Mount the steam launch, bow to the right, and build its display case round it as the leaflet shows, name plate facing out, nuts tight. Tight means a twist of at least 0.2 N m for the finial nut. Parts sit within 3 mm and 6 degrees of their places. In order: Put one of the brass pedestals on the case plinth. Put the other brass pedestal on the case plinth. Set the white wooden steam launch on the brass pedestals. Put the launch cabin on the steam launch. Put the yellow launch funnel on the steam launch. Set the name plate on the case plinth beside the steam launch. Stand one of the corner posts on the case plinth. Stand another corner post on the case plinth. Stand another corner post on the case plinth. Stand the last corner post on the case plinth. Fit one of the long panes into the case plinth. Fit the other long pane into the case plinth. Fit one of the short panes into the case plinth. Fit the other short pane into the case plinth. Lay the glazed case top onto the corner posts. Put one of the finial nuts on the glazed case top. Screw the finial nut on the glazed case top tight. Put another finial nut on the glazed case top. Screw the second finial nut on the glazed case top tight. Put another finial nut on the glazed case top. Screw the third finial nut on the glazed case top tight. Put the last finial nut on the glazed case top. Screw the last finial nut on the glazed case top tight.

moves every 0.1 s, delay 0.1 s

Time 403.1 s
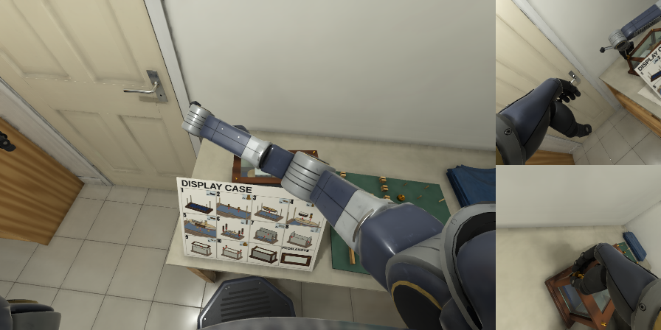C556 R489653369500600501588500548007t517535624i523555624m506560624r490540564l479539558e532603311 L385580303508598520465521409066t515494625i521413625m504413625r488412622l473411609e381590219 E491556

R505509497500528500500t499517494i499496498m499492498r500500497
R504509494499517499500t498512496i500499500m499494499r500500497l501501498
R503508492t499504499i500500501m500497500r500500497l500501498
Rt498496502i499498499r500500497l500500498
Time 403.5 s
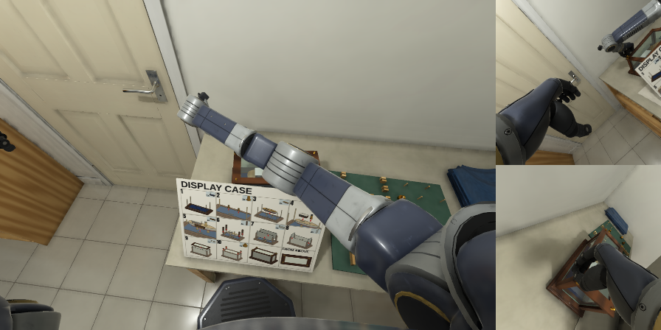C556 R490653369500600501598499519000t518550619i524556625m506554622r490540560l479540555e521596310 L385580302508598519465521409066t515494625i521413625m504413625r488412622l473411609e381590217 E491556

Rt498493503m500501502l500501498
Rt497491504i499498500m500502503r499501498
R499502492498499500500t497491503i500499500m500503503r499502500
R499497492498496500500t497492502r499501501l501500501
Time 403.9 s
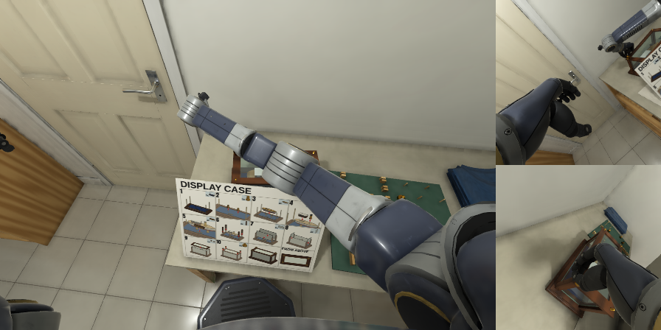C556 R490653369501600501598499519000t519544622i523558626m506556622r490541557l478541553e521596311 L385580302508598520465521409066t515494625i521413625m504413625r488412622l473411609e381590217 E491556

R499492493499495500500t496493502i500502500m500502502r500500502l501500502
R501489495500496500500t496492501i500506500m500504501e508500503
R501490496t496489501i500509500m500507500r500499507l501498503
R502495497500500500500t497491500r500499506l501498504
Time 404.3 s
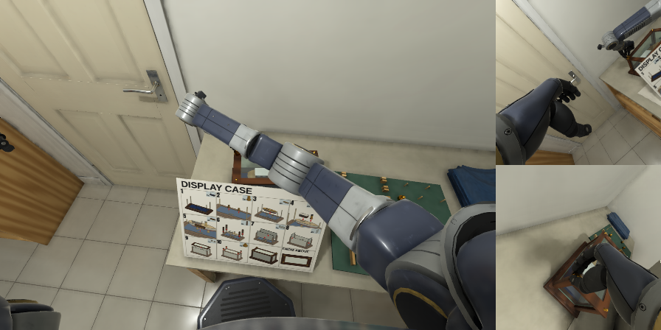C556 R490649368500600500596500526012t517534624i523561625m506561625r490541560l479541555e525597311 L385580302508598519465521409066t515494625i521413625m504413625r488412622l473411609e381590217 E491556

Rm500504500
R501500499r500500502l500500502
R500500499500499500500
R500499497500486501500l500500501
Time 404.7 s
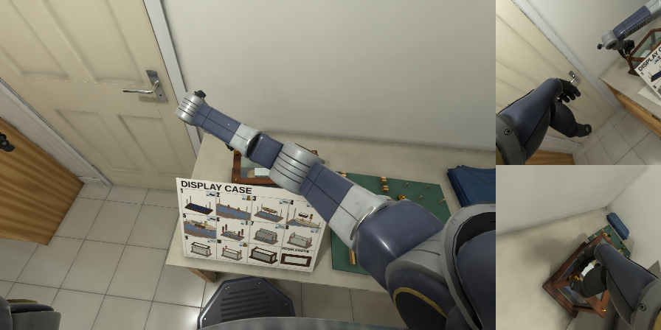C556 R490649367501600500596499527024t515527624i523566625m506567625r490540566l479539559e525597312 L385580302508598519465521409066t515494625i521413625m504413625r488412622l473411609e381590217 E491556

R499499494500467501500m500499500
R499501493500456500500t500504500i500496500m500495500
R500502495500453500500e544518494
R501504497500465500500t500504500i500496500m500495500
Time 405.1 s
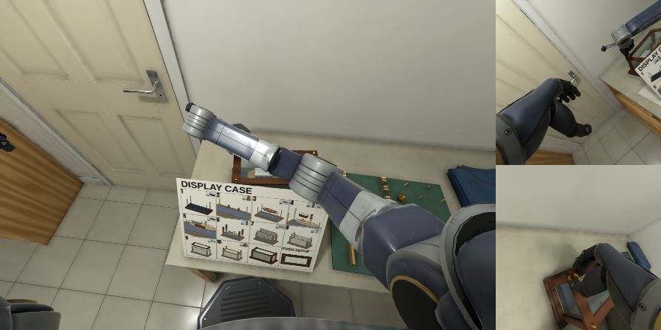C556 R489649366500600500570500571020t515529624i523564625m506564625r490540566l479539559e537605310 L385580302508598520465521409066t515494625i521413625m504413625r488412622l473411609e381590218 E491556

R501508498500485500500t500503500i500496500m500497500
R500510500500498500500t500503500
R500511499500504500500t500506498i500498499m500497498
R500514499500508500500m500497499r500500498l500501499
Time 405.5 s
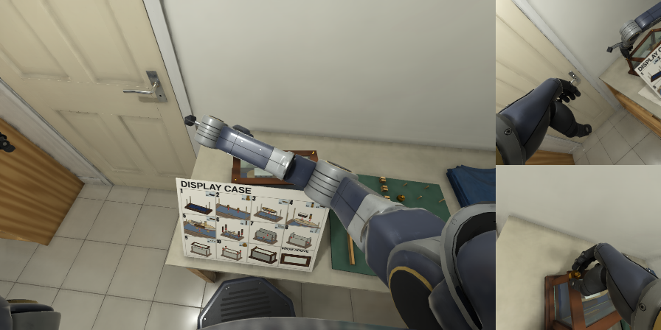C556 R489651366500600500553499585016t515530624i524561625m506561625r490540566l479539559e545608309 L385580302508598520465521409066t515494625i521413625m504413625r488412622l473411609e381590218 E491556

R501512500500511500500t500508498m500494498l500501498
R503511499499517500500t500508499i499497500m500494499r500500497
R503511499499526501500t500508499i499497500m500494499l501500498
R503510499500531500500t500508498i499497499r500501498
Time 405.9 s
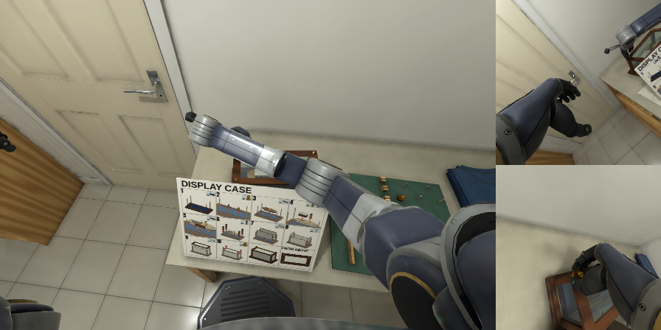C556 R489653367500600500569500572011t515534623i523559625m506560624r490540564l478540557e540607310 L385580303508598520465521409066t515494625i521413625m504413625r488412622l473411609e381590218 E491556

R503510497499532500500t502510497i500497499m500494499r500501498
R503510497499532500500t501512497i500496499m500493499l500501499
R503510498499532500500t501513497
R502510497500524500500t501513496m499492498r500500499l501500499
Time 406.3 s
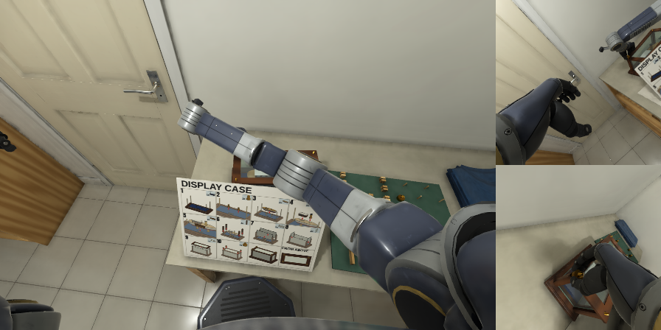C556 R489653367500600500594500533010t516534623i524557624m507560624r490541561l478540556e527601311 L385580303508598520465521409066t515494625i521413625m504413625r488412622l473411609e381590219 E491556

Rt500501500i499502501m499499501r500499505l501499504
R503510496499504499500t500512496i498497499m499493498r500499503l501499502
Rt500521491i498491496m499488496r500500499l500500499
Rt501528487i498487495m499487496l501500497
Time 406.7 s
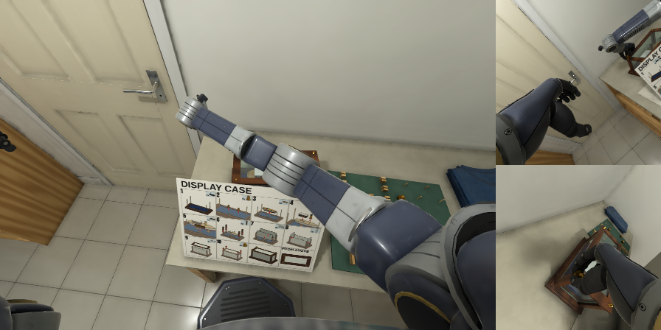C556 R489654368500600501598500519007t518536623i523556624m506560622r490540565l479539558e521597311 L385580303508598519465521409066t515494625i521413625m504413625r488412622l473411609e381590218 E491556

R502507494t500527487i498489495m500485495l501501498
R502503492498498499500t499519491m500485495r500500497l501501498
R498494492499495500500t497507497i497487494m500490497
R497488493500496500500t499494504i498494498m500498500r499500500l500499500
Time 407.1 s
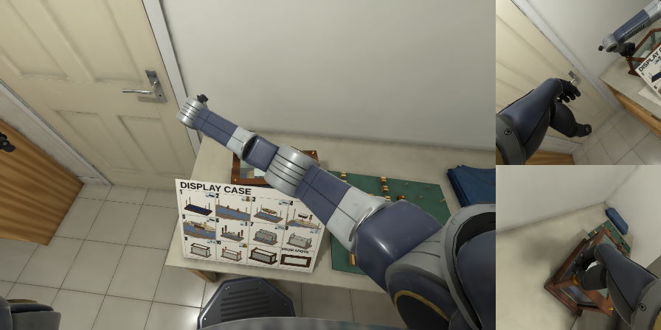C556 R490653367500600500597500522000t517560613i524552623m506554621r491541560l479540555e522597310 L385580302508598519465521409066t515494625i521413625m504413625r488412622l473411609e381590217 E491556

R497485494500492500500t499477509i500508502m501507502r499500504l500499503e508500504
R498487497500475500500t499469511i501517504m500512502r500500502l500500502e524508503
R499496497500460500500t499478510i501509504m500503502r500501504l500500502e537518499
R502501498500454500500r500500502l500500502
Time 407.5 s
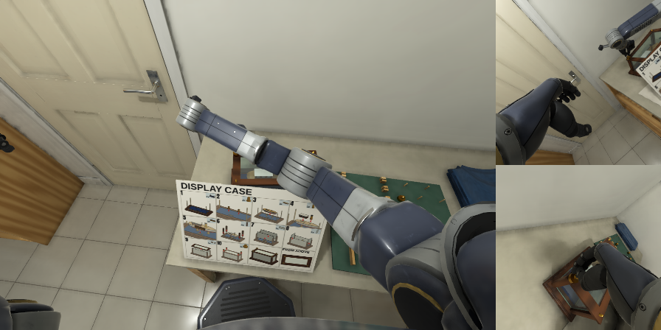C556 R489649366500600500591500542000t516557614i523552622m506557623r490540562l478539557e530601311 L385580302508598520465521409066t515494625i521413625m504413625r488412622l473411609e382590217 E491556

R502504498500457500500t499480509r500500502
R501509496499474500500t498483506r500500502l500500502
R500514496t498481506
R500518496499502500500t496478506r500500501l501500501
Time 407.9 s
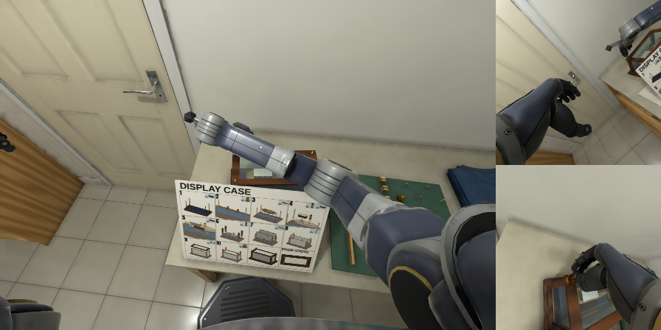C556 R489649367500600501552499585000t518548620i524559626m506559625r490541566l478539559e545608309 L385580302508598520465521409066t515494625i521413625m504413625r488412622l473411609e380590218 E491556

R500519495499507500500t496474507
R500518494498510500500t495471507
R501515492498513499500t492468507
R502514491498521499500t490465507
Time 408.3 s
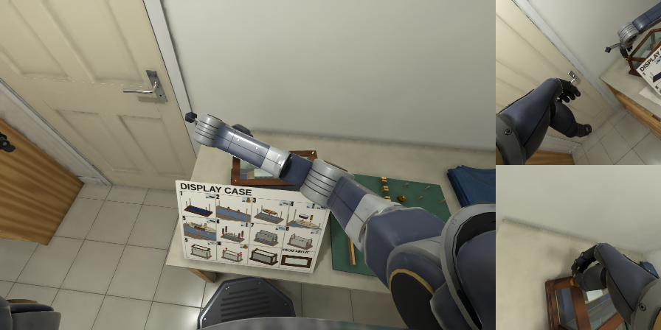C556 R489652368499600502561499579000t521548619i524559626m506559625r490541566l479539560e543608308 L385580302508598519465521409066t515494625i521413625m504413625r488412622l473411609e381590217 E491556

R502514491498528500500t489463507
R502510493498531500500t486467504e470487503
R502510493498531500500t492490501
R503507496499532499500t502514499
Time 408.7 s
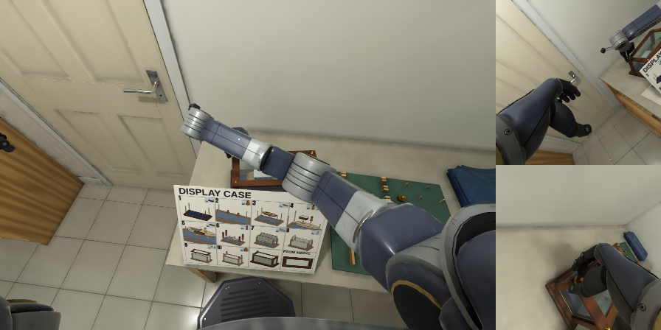C556 R489654367499600501587500549032t510514626i524559626m507562626r490540566l479539560e533603310 L385580302508598520465521409066t515494625i521413625m504413625r488412622l473411609e381590218 E491556

R503503495499529499500t505519499
R503501493499518500500t504513498
Rm500499500
hold
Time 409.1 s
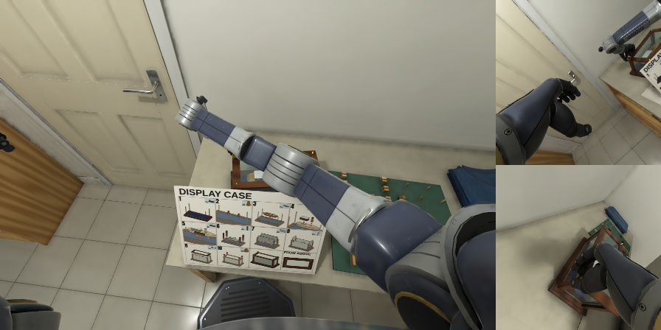C556 R489655367500600500598500519012t515532625i524559626m507560625r490540566l479539560e522596310 L385580302508598519465521409066t515494625i521413625m504413625r488412622l473411609e382590217 E491556

hold
R502494495500498500500
R501488495500496500500t500496500i500505500m499504500
R502486496499496500500t500493500i500508500m499507500
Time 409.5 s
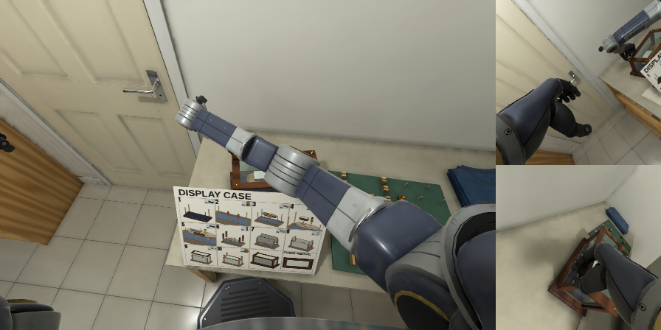C556 R489654366500600501597500522011t515534624i524559626m507560625r490540566l479539560e523597310 L385580302508598519465521409066t515494625i521413625m504413625r488412622l473411609e381590217 E491556

R502486496499496500500
R502491498m500504500
hold
hold
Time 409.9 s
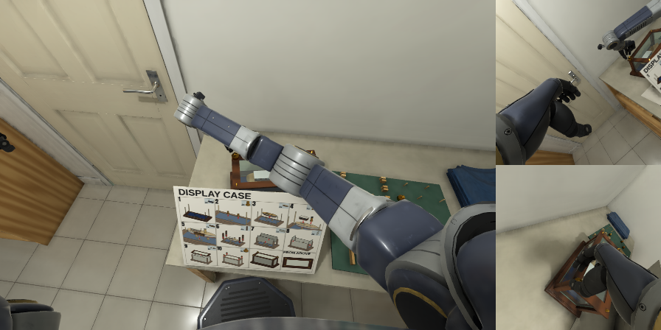C556 R489649366500600500596500527024t515527624i524567626m506566625r490540566l479539560e525598311 L385580302508598520465521409066t515494625i521413625m504413625r488412622l473411609e381590218 E491556

hold
hold
Re502493505
Re505488509
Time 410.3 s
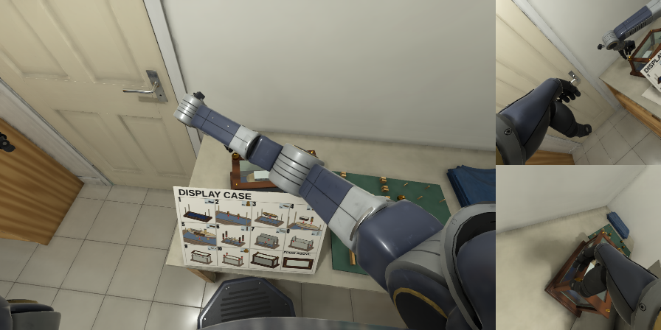C556 R489649366500600500596500526025t515527624i524567626m506567625r490540566l479539560e525598311 L385580302508598519465521409066t515494625i521413625m504413625r488412622l473411609e381590217 E491556

Re504487510
Re503487509
R501499499e503486509
Re502486508
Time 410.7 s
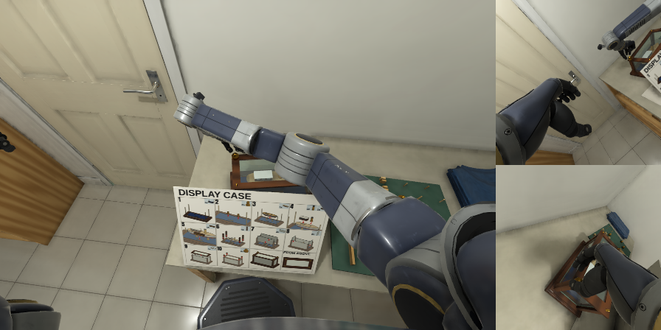C556 R489650366500600500596500526025t515527624i524567626m506567625r490540566l479539560e527593315 L385580302508598519465521409066t515494625i521413625m504413625r488412622l473411609e381590217 E491556

Re501486507
Re500485507
hold
R502499499500500500500
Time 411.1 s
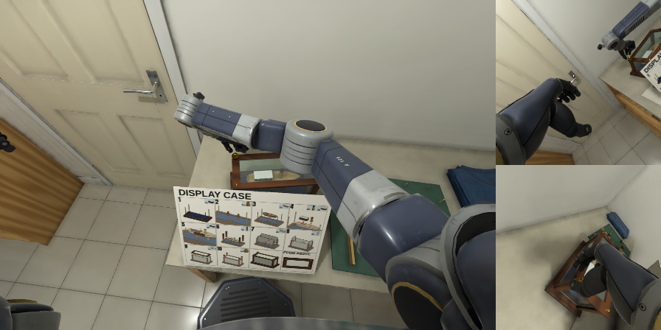C556 R489650366500600500596500526025t515527624i524567626m506567625r490540566l479539560e529587319 L385580302508598520465521409066t515494625i521413625m504413625r488412622l473411609e381590217 E491556

hold
hold
R501497499
R501494499500499500500
R501492497500495500500e506495504
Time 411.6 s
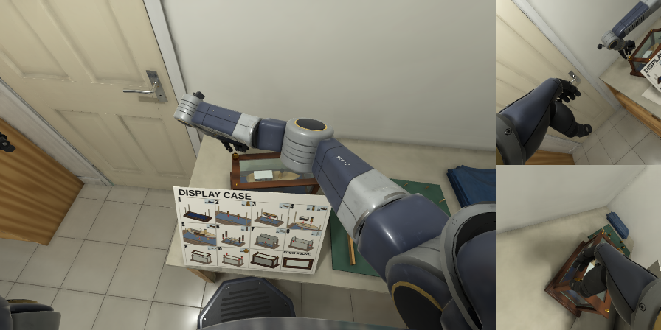C556 R489649366500600500596500527025t515527624i524567626m506567625r490540566l479539560e529586319 L385580302508598519465521409066t515494625i521413625m504413625r488412622l473411609e381590217 E491556

R500492495500489500500
R498493492500480500500
R497496489500473500500
R498498489500468500500
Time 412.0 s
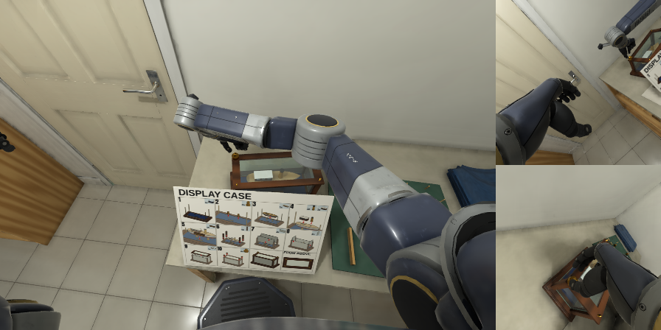C556 R488646364500600500588500548025t515527624i524567626m506567625r490540566l479539560e535585321 L385580302508598519465521409066t515494625i521413625m504413625r488412622l473411609e381590217 E491556

R499499491500465500500e532498504
R499500494500464500500e533495504
R500501497500463501500e534494503
R501501498500463501500
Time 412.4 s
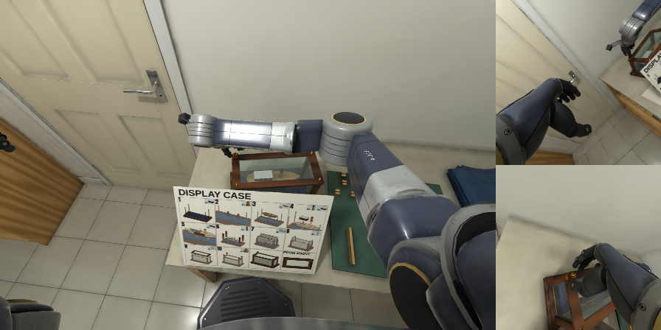C556 R487646361501600500550500587025t515527624i524567626m506567625r490540566l479539560e548585323 L385580302508598520465521409066t515494625i521413625m504413625r488412622l473411609e381590218 E491556

R501500498500464500500
R501500498500464500500e533493497
R502500498500464500500
R502500498499464501500e531488496
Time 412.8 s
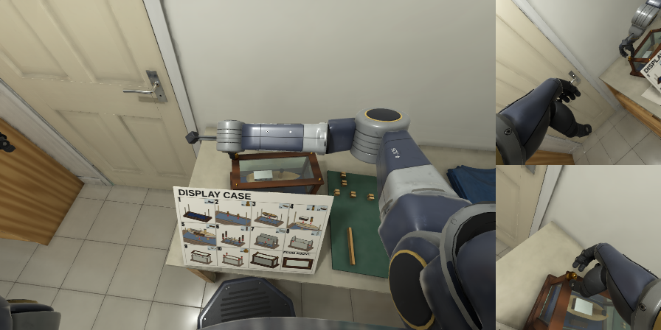C556 R487646360501600500495500600025t515527624i524567626m506567625r490540566l479539560e564583322 L385580302508598519465521409066t515494625i521413625m504413625r488412622l473411609e381590217 E491556

R502500499499464501500
R502500499500464500500
R502500499500464500500e517483498
R502500499500467501500
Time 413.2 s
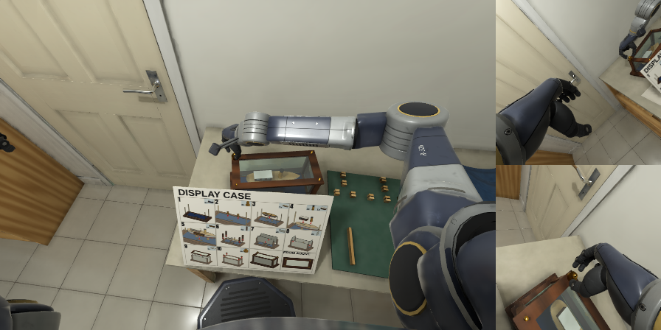C556 R487647359501600500442501582025t515527624i524567626m506567625r490540566l479539560e576577320 L385580302508598520465521409066t515494625i521413625m504413625r488412622l473411609e381590217 E491556

R502500500500471501500
R502500500499473501500e500485503
R502499501500473501500
R501499500501473500500
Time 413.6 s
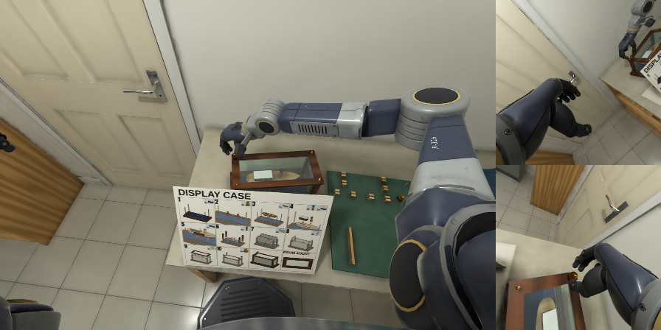C556 R488647360500600500413501548025t515527624i524567626m506567625r490540566l479539560e579570321 L385580302508598520465521409066t515494625i521413625m504413625r488412622l473411609e381590217 E491556

R502501499500472500500
R502501499500468500500
R501502499500469500500e483518502
R501503499500474500500
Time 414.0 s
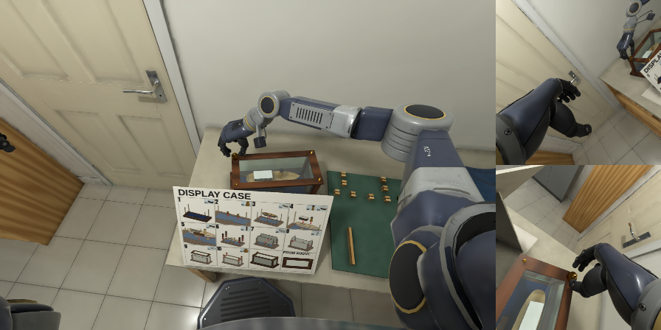C556 R488647360500600500401500511025t515527624i524567626m506567625r490540566l479539560e578578320 L385580302508598520465521409066t515494625i521413625m504413625r488412622l473411609e381590217 E491556

R501503499500483500500
R501502499500492500500
R501501498500497500500
hold
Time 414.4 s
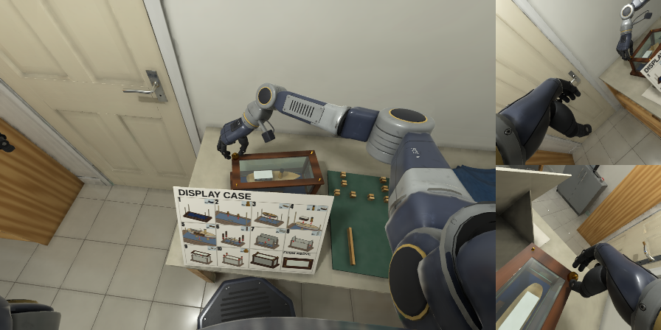C556 R488649360500600500401500484025t515527624i524567626m506567625r490540566l479539560e572581320 L385580302508598519465521409066t515494625i521413625m504413625r488412622l473411609e381590217 E491556

hold
hold
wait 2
Re499511496
Re497520493
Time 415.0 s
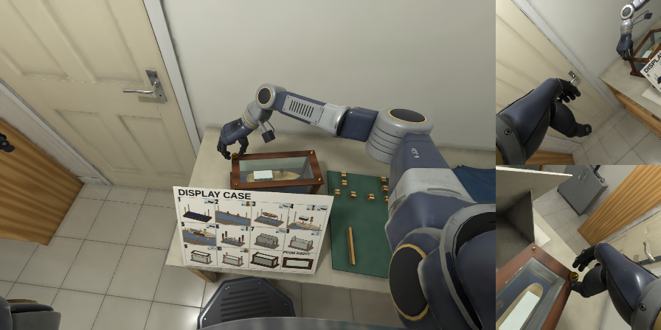C556 R488649360500600500401500483025t515527624i524567626m506567625r490540566l479539560e572581320 L385580302508598519465521409066t515494625i521413625m504413625r488412622l473411609e381590217 E491556

Re496520493
Re496516494
hold
hold
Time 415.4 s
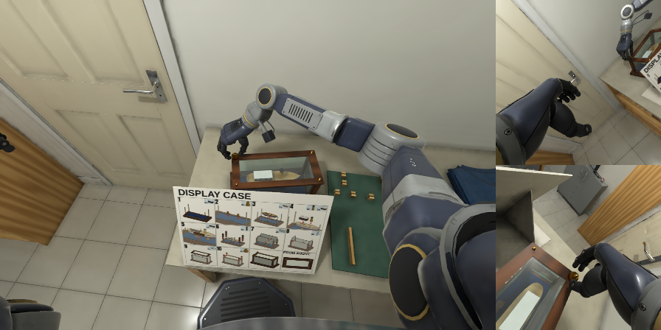C556 R488649360500600500401500484025t515527624i524567626m506567625r490540566l479539560e571590317 L385580302508598519465521409066t515494625i521413625m504413625r488412622l473411609e381590217 E491556

R502500500
R503500501
R503499501t500505500i500494500m500496500
R502500500t500506500m500495500
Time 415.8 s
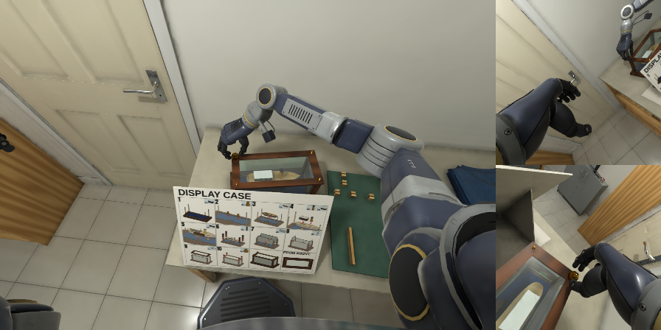C556 R488649360500600500401500484025t515527624i524567626m506567625r490540566l479539560e571590317 L385580302508598519465521409066t515494625i521413625m504413625r488412622l473411609e381590217 E491556

R502503499i499494500m500495500
R501506499t500501500m500499500
R501508499t501508497i499494498m500496498r500500499l500500499
R502510499500503500500t501515495i499492497m500493497r500500497l500500497
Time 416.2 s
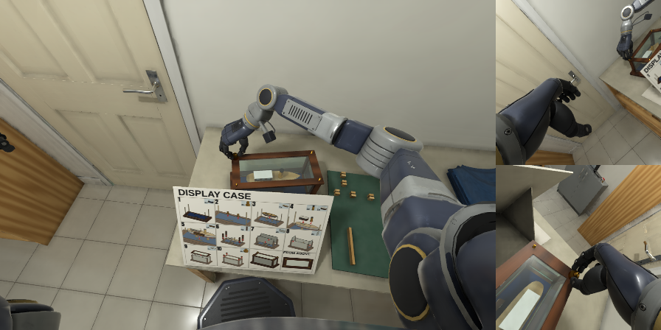C556 R488650360500600500401500484014t515532624i523560626m506562625r490540566l479539560e570591317 L385580302508598520465521409066t515494625i521413625m504413625r488412622l473411609e381590217 E491556

R502512499500506500500t501510497i499495498m500496499
R503515499500508499500t501510498i499496499m500495499r500500497l500500497
R503518499500512499500t501511497i499496499r500500497
R503518500499522499500t502512497i499495499r500501498l500501498
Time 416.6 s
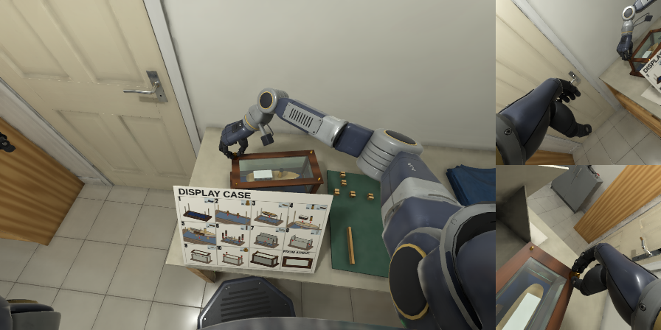C556 R488651361499600500401499490010t514534623i523557625m506561624r490540563l479539557e571592317 L385580303508598520465521409066t515494625i521413625m504413625r488412622l473411609e381590219 E491556

R502518500499532499500t503513496i499495498m499493498r500501498e516505491
R502518500499536499500e515504491
R502518500499536499500t506514496i499495498m499492497e507516487
R502518501499536499500e499524486
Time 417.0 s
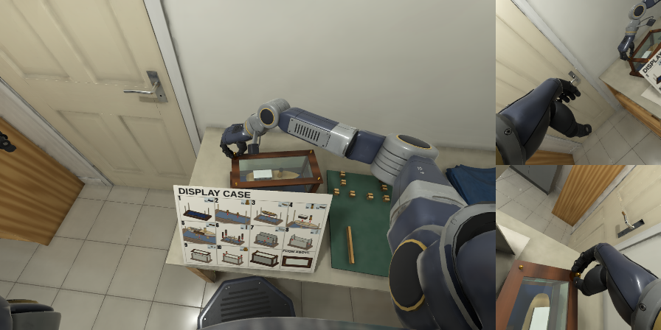C556 R487651362500600501406499534007t508536622i523555624m506562625r490541560l478540555e578592315 L384580303508598520465521409066t515494625i521413625m504413625r488412622l473411609e381591220 E491556

R502518501498537499500t510515496i499496499m500491496r500501499l500500499
R503517502498538499500t512516496i499496499m500490496r500501498
R503517502499538499500
R503517501499538499500t513517495m499489496l500501499e477521493
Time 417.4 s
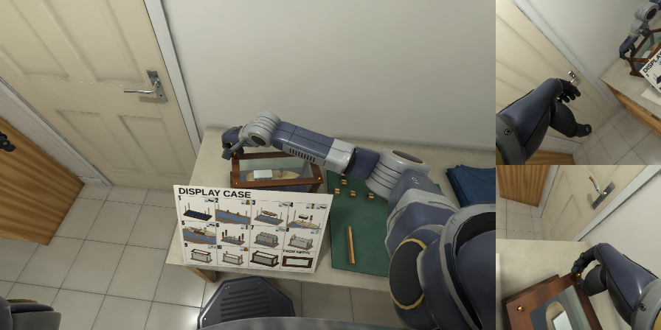C556 R487651362499600501437499578005t503537621i523552623m507562624r490542559l478541554e576600310 L385580303508598520465521409066t515494625i521413625m504413625r488412622l473411609e381590219 E491556

R503516501498538500500t514517495i498496498m499489496r499500499l500501498e473516497
R504516501498538500500m499488496r499501498e470512499
R505515501498538499500t517514497i499499500m499489496e467508501
R506515501498538499500t518511499i499501501e465505502
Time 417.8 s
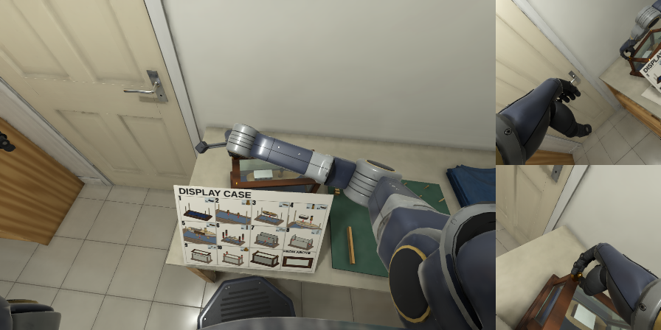C556 R486652362499600502488498599000t498541619i523549621m507563625r490542557l478541552e566606309 L385580303508598520465521409066t515494625i521413625m504413625r488412622l473411609e381590219 E491556

R506514500498535499500t519508500i500503502m498489496r500500499l500500499e467503502
R507514499498522499500t520504502i501506503m498490497
R507513498498509499500t520500503i501508503m499491497
Rt520497504i501510504m500492497
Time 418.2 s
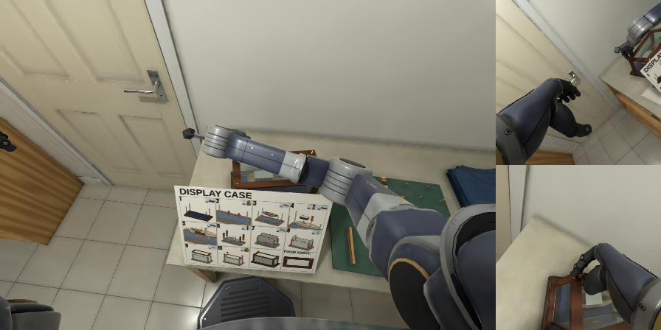C556 R487652362499600501531499595000t495545617i521544620m507565626r490543556l478542551e554607311 L385580303508598520465521409066t515494625i521413625m504413625r488412622l473411609e382590219 E491556

Rt520495506i501511505m500493498
R507512498t520496506m499492498
R507507498499499499500t520498504i501509504m499491497
R507501499499496499500t517498504
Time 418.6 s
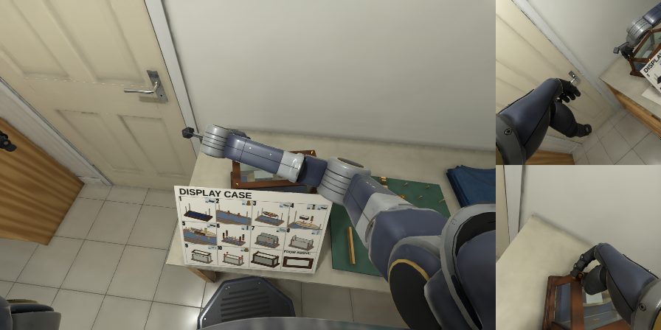C556 R486652362500600501534499594000t495545617i522545620m506566626r490543556l478542551e553607311 L385580303508598520465521409066t515494625i521413625m504413625r488412622l473411609e382590219 E491556

R508495499499495500500t515495504i502511504m500493497r500499502l501500501
R508491499500497500500t513490505i503516504m500497498r500499504l501499503
R507492499500499499500t508489503i502516503m500498498r500499506l501498507
R502496498500499500500t508490502i500511501m500503500r500499504l500499504
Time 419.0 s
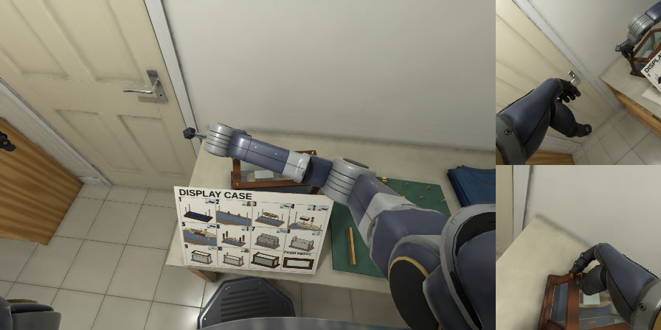C556 R488650361500600500527500596009t507536622i524557624m506564625r490542558l478541552e556607309 L385580302508598519465521409066t515494625i521413625m504413625r488412622l473411609e382590217 E491556

Ri499506501
Rt505497501r500500502l500500502
Rr500500502
Ri500499500r500500502
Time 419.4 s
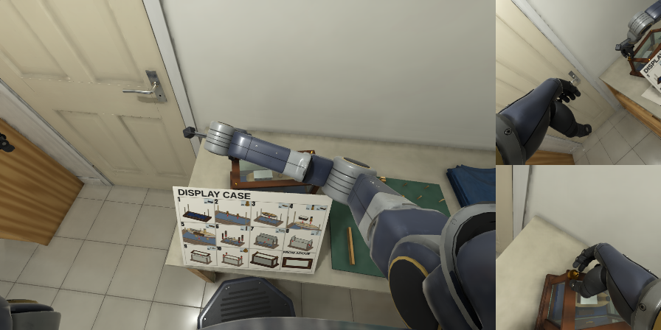C556 R487649361500600500527500596025t515527624i524567625m506567625r490541562l478540557e555606310 L385580302508598520465521409066t515494625i521413625m504413625r488412622l473411609e381590218 E491556

Rr500500502l501500501
R501499499
hold
Rr500499501l500499501
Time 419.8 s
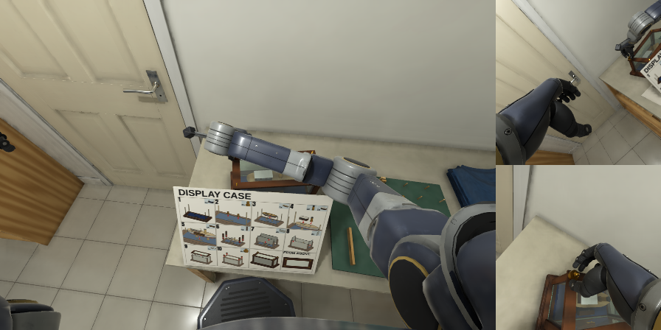C556 R487649361500600500527500596025t515527624i524567625m506567625r490541565l479540559e555606310 L385580302508598519465521409066t515494625i521413625m504413625r488412622l473411609e381590217 E491556

hold
hold
R502500500500478500500e521499498
R503500499500457500500
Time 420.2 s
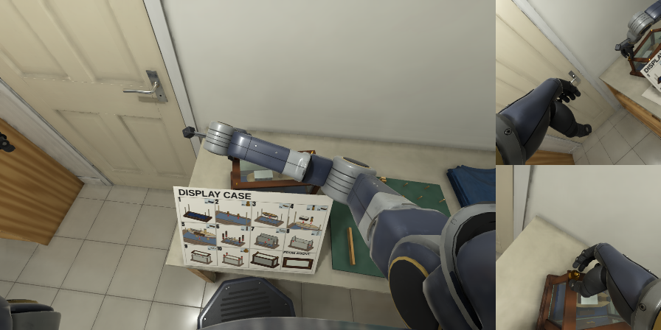C556 R487649361500600500527500596025t515527624i524566625m506567625r490540566l478539560e555606310 L385580302508598519465521409066t515494625i521413625m504413625r488412622l473411609e381590218 E491556

R505499498500450500500e545495493
R503499498500449501500e540488497
R502499498500452501500
R502500498500455501500
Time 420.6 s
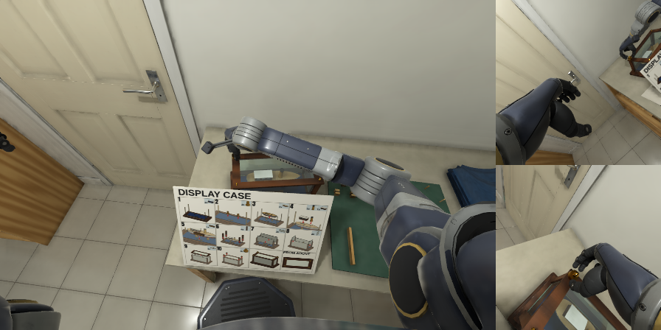C556 R488649361501600500457500590025t515527624i524566625m506567625r490540566l478539560e572603308 L385580302508598520465521409066t515494625i521413625m504413625r488412622l473411609e381590218 E491556

R502500499500458501500
R502499500500461500500
R502499500500464501500t500503500i500496500m500497500
R502500500500477502500t500505500i500495500m500495500
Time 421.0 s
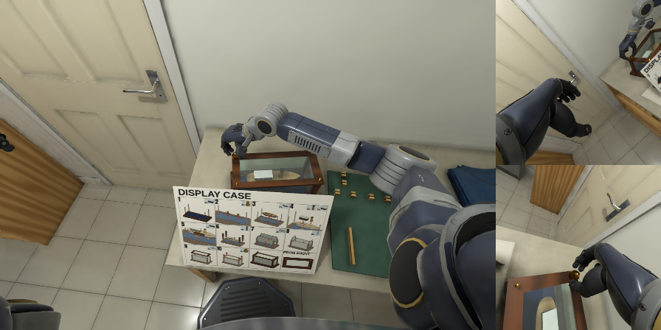C556 R488649360502600500411501546025t515527624i524566625m506567625r490540566l478539560e579596311 L385580302508598520465521409066t515494625i521413625m504413625r488412622l473411609e381590218 E491556

R501501500500491501500t500505500i500495500m500495500
R501504499t500504500i500496500m500495500
R501507499t500503499i500498499m500498499
R502510499500503500500t500507498i499496499m500497499r500500498l501501498
